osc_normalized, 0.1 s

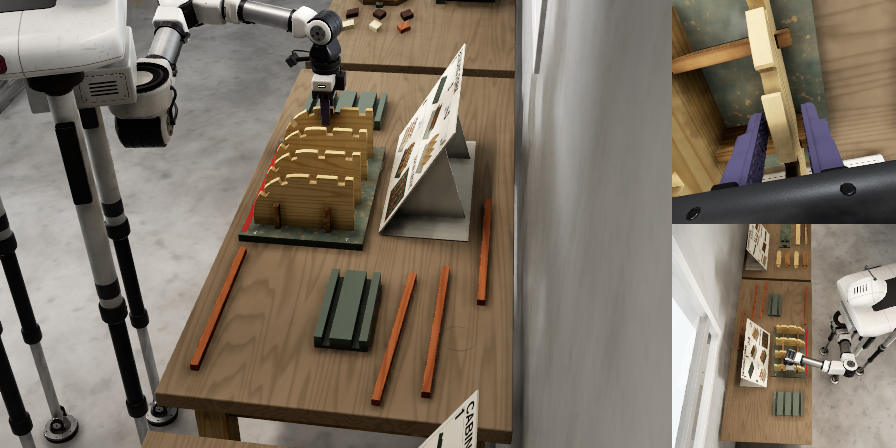R 652 145 123, -1 0 -100, 34 94 0, 30. Base. Camera 371 -1663 1125, 13 80 -58, 98 -18 -3

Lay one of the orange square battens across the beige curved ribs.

[0.000, 0.000, 0.000, 0.000, 0.000, 0.000, 0.46, 0.000, 0.000, 0.000]
